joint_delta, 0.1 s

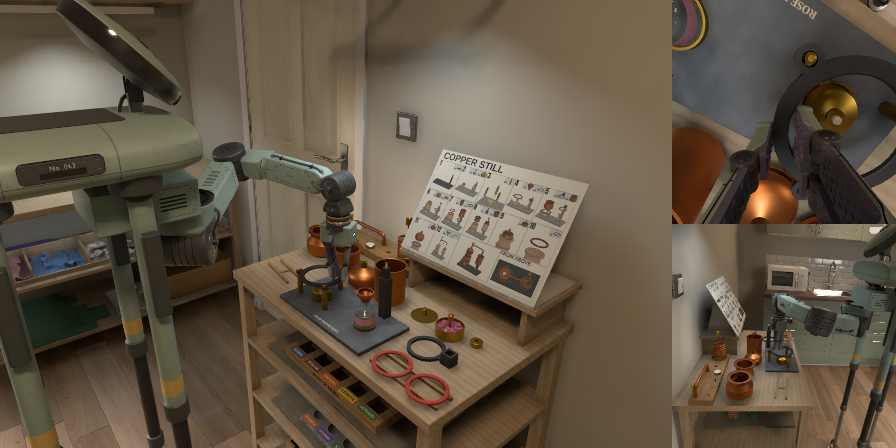R joints -53 104 83 128 -105 -87 -107, 589 -86 96, 0 -1 -100, -51 86 -1, 17. Torso joints 621. Base. Camera -121 -1011 715, 56 74 -38, 80 -61 0

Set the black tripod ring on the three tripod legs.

R500500499499499499500518
